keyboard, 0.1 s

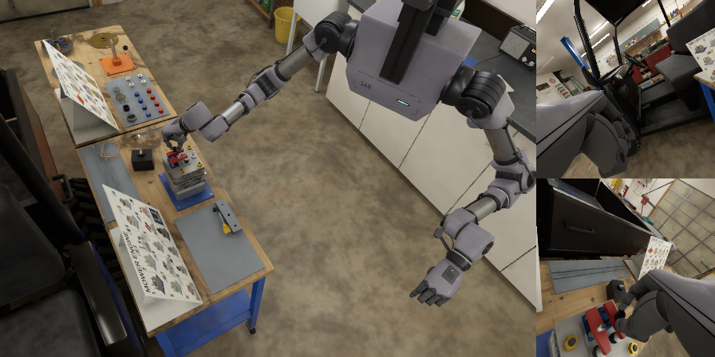R -255 1034 939, 0 100 0, -90 0 43, 2, tips 15 34 124, 21 59 125, 5 44 66, -12 41 59, -27 39 53. L 502 977 381, -30 94 -18, 62 34 71, 0, tips 21 -44 80, 20 -47 125, 5 -44 74, -11 -40 66, -27 -37 60. Base. Camera 1256, 7 78 62, 100 -9 0

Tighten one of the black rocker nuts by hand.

R> x2 middle 0 0 1 ring 0 0 2 little 0 -1 2
